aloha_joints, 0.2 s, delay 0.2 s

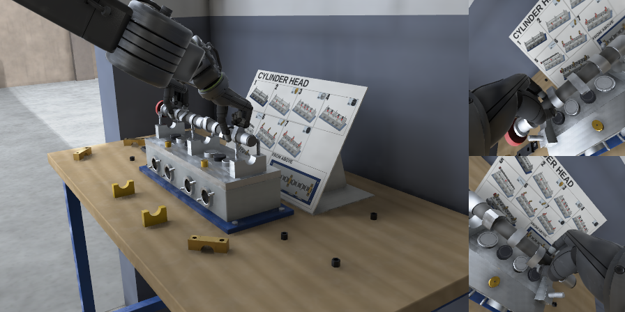R joints 52 38 -76 97 26 -65 66, 559 -138 171, 0 0 -100, 100 1 0, 5, tips 13 26 104, 13 49 105, 5 38 53, -8 36 47, -18 35 43. L joints 80 38 -114 98 33 -53 90, 556 148 169, 0 0 -100, -100 -1 0, 5, tips 13 -26 104, 13 -50 105, 6 -38 52, -9 -36 47, -18 -35 42. Torso joints 930. Base. Camera 39 -1006 442, 49 82 -30, 85 -52 -3
[1.392, 0.665, -1.987, 1.714, 0.576, -0.933, 1.569, 0.06, 0.013, -0.026, 0.104, 0.013, -0.050, 0.105, 0.006, -0.038, 0.052, -0.009, -0.036, 0.047, -0.018, -0.035, 0.042, 0.916, 0.668, -1.330, 1.697, 0.455, -1.140, 1.157, 0.07, 0.013, 0.026, 0.104, 0.013, 0.049, 0.105, 0.005, 0.038, 0.053, -0.008, 0.036, 0.047, -0.018, 0.035, 0.043, 0.930, 0.000, 0.000, 0.000]

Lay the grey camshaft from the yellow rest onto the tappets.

[1.347, 0.649, -1.984, 1.671, 0.536, -0.909, 1.583, 0.00, 0.017, -0.056, 0.089, 0.019, -0.020, 0.087, 0.006, -0.038, 0.053, -0.009, -0.035, 0.048, -0.018, -0.035, 0.042, 0.883, 0.651, -1.338, 1.657, 0.417, -1.102, 1.169, 0.00, 0.017, 0.056, 0.089, 0.019, 0.021, 0.088, 0.005, 0.038, 0.053, -0.008, 0.036, 0.047, -0.018, 0.035, 0.043, 0.931, 0.000, 0.000, 0.000]
